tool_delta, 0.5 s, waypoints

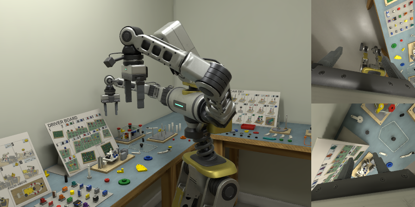R -285 388 1733, 0 100 0, 94 0 34, 53. L -74 167 921, 0 100 0, -39 0 92, 110. Base. Camera 629, 0 19 98, 100 2 0

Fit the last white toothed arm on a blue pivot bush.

R520512500500500585500 L500500500 B500500500
